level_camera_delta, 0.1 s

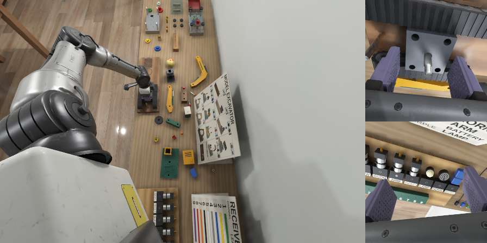R 30 726 -314, -1 100 -2, 50 -1 -86, 94. L -208 859 514, 0 100 0, -2 0 100, 68. Base. Head 61 69. Camera 937, 0 93 36, 100 0 0

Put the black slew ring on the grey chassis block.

R500500500500500500500 L534478493500512500500 B500500500 E499500
